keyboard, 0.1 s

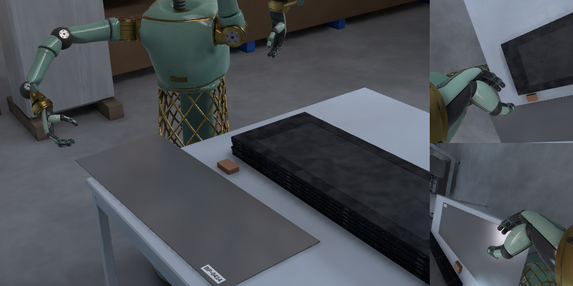R -457 783 1638, 96 16 -24, -27 80 -53, 40, tips 13 13 104, 18 65 105, 3 66 105. L 144 586 1747, -42 65 -63, -24 -75 -61, 39, tips 12 -14 104, 18 -65 105, 3 -66 105. Camera 904, -2 45 89, 100 4 0

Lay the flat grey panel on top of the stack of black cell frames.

R> a9 f11 w7 i3 e2 l1 L> a3 f5 w5 k1 e2 j3
